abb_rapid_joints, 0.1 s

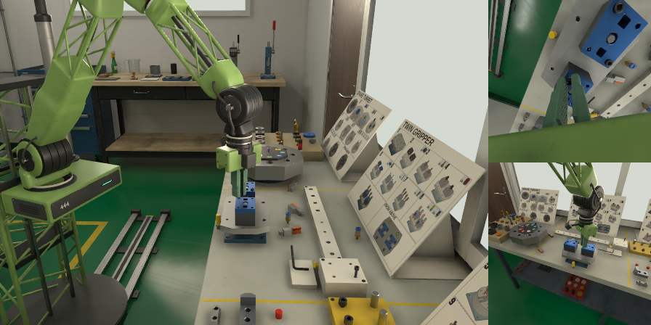R joints 5 33 104 -1 43 -160, 818 -74 115, -1 -1 -100, 42 91 -1, 9. Torso joints 580. Camera 1154 -875 535, -35 87 -35, 93 37 0
MoveAbsJ [5.4,33.2,104.0,-1.0,43.1,-159.6], vmax, fine, tool0;
g_MoveTo 8.9;
Set_torso [579.9];

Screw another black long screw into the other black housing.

MoveAbsJ [5.4,33.5,104.3,-1.0,42.5,-159.6], vmax, fine, tool0;
g_MoveTo 7.8;
